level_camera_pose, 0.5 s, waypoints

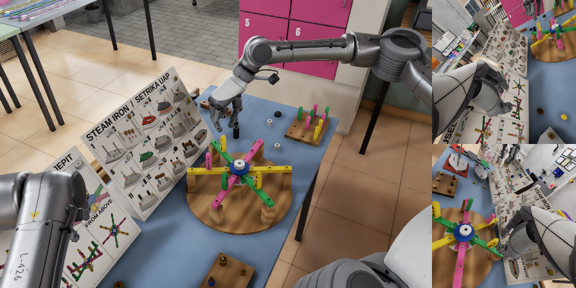R 16 613 790, -2 100 -1, -87 -2 -49, 10, tips 16 32 134, 17 70 135, 7 47 78, -11 44 70. L -289 560 405, 0 100 0, 7 0 -100, 32, tips 15 -27 134, 25 -75 135, 7 -75 135, -11 -44 71. Base. Camera 804, -1 66 76, 100 2 0
R504653447498600499413498451010t500500500i500500500m500500500r500500500 L428640351500600500507500400032t500500500i500500500m500500500r500500500 B500500500

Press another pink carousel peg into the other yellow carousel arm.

R545653474499600500400499508010i500499500m500500501r500499501 Lt500501500i500501500
